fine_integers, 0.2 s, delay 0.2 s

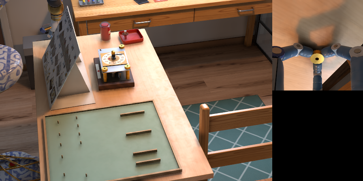R 399 392 1, 0 0 -100, 1 100 0, 19, tips 0 -18 131, 15 8 132, -15 8 132. Base. Camera 420 -1661 1183, 14 79 -59, 98 -19 -2
39906,39169,51,-192,-31395,-7,1915,0,-1842,13139,1472,800,13157,-1536,849,13168,0,0,0

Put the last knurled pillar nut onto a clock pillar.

40731,39196,2518,854,-31385,0,416,0,-1296,12913,655,367,12638,-627,398,12619,9,-20,1
